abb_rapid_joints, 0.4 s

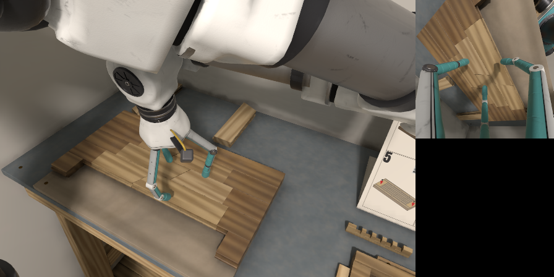R joints 31 67 -63 138 -139 87 150, 296 -240 77, 23 -10 -97, -12 98 -13, 87, tips 0 -50 199, 43 25 199, -43 25 199. Torso joints 491. Base. Camera -146 -335 563, 76 7 -65, 12 -99 3
MoveAbsJ [31.3,66.8,-62.7,137.9,-139.2,87.2,149.6], vmax, fine, tool0;
g_MoveTo 87.2;
Set_thumb [0.0,-49.8,199.2];
Set_index [43.3,25.1,199.0];
Set_middle [-43.3,25.0,199.4];
Set_torso [490.9];
Set_base [0.0,0.0,0.0];

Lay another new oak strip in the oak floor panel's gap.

MoveAbsJ [45.3,52.1,-60.7,110.0,-117.8,91.2,122.9], vmax, fine, tool0;
Set_thumb [0.0,-50.1,199.2];
Set_index [42.6,24.4,199.4];
Set_middle [-43.2,25.3,199.5];
Set_torso [491.7];
Set_base [-0.1,0.1,0.0];
